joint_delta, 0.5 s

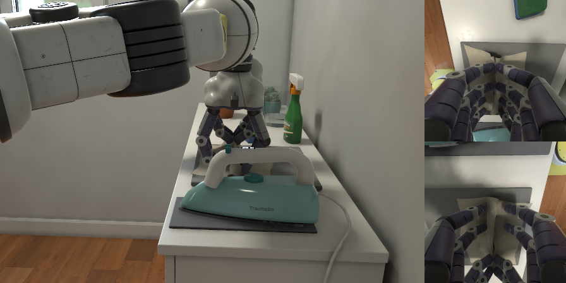R joints 98 -1 -95 46 -81 92 77, 877 2 839, 0 0 -100, -86 51 0, 46, tips 30 -36 235, 29 36 235, -29 36 235, -29 -36 235. L joints 99 -2 -96 25 -80 95 -4, 961 127 871, 0 0 -100, 86 -51 0, 0, tips 29 12 233, 29 -12 232, -29 -12 232, -29 12 232. Torso joints 473. Camera 331 -857 1201, 47 83 -29, 87 -49 2

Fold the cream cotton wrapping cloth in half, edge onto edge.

R498500499501499498501474t500513500i500486500m500488500r500512500 L500499500497500500499500t500482492i500525488m500525488r500475488
